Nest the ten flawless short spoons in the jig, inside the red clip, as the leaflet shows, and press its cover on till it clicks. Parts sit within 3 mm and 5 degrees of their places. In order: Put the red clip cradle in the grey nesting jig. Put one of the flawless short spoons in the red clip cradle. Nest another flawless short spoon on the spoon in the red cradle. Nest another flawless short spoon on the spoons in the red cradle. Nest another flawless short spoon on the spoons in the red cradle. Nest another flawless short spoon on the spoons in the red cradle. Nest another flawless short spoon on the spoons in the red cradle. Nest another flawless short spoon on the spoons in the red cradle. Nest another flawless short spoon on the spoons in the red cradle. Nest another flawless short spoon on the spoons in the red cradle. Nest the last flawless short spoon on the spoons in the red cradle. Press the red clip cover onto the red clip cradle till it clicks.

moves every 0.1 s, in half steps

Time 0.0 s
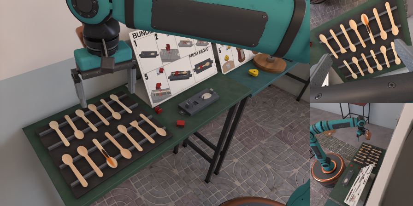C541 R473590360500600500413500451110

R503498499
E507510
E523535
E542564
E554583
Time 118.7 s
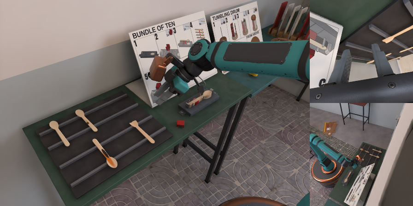C541 R502637415437578496507500400037

R371494448500544500500
R372496451500542504500
R371498451502542506500
R376500455503540506500
R380500457503538506500
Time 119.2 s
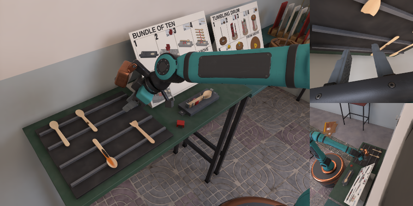C541 R478637406438578513479500402037

R390500462502536508500
R397500466503532510500
R408500469503528509500
R416500472503526507500
R424500476503524507500
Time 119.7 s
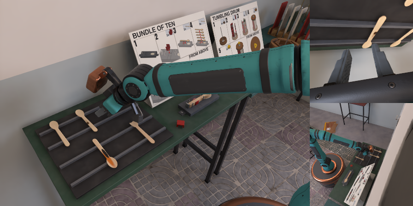C541 R455637399440574530455500411037

R430502478503522507500
R431502480504522507500
R431502479504522507500
R427504479505522509500
R424504478507524510500
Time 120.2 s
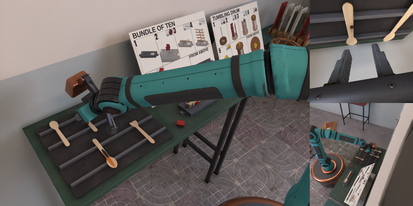C541 R439639395443570542441500419037

R416506478507526510500
R409504476508528511500
R409506476509528511500
R415504479509526510500
R437502483508520509500
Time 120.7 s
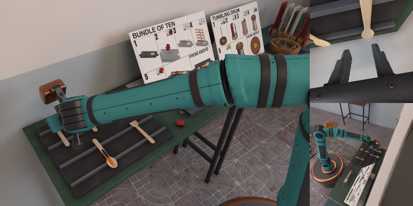C541 R421641390448564557427500432037

R460502489506514506500
hold
hold
R500496500
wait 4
R506496500
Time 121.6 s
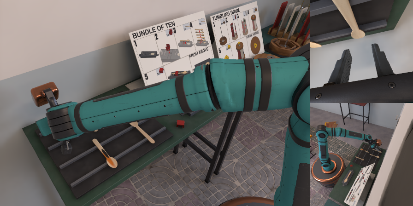C541 R417641389449562560424500435037

R507496501
hold
hold
hold
R498502506
R492508512
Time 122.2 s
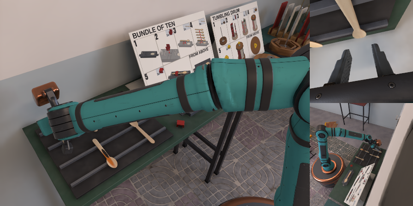C541 R417641389449562560424500435037

R484518518
R482526521
R485528521
R489528517
R495522509
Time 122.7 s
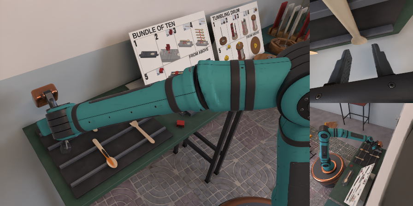C541 R414646393449562560424500435037

R497518503
hold
R503502500
hold
hold
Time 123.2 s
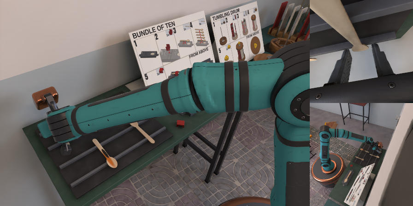C541 R413649394449562560424500435037

hold
R501496498502500501488
hold
hold
R503496500500500500500
hold
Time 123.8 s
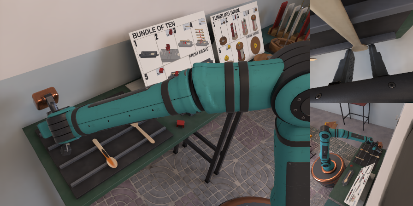C541 R413649394449561560424500435026

hold
hold
R501490498
R501482498
R503466500
R508452499500502500500
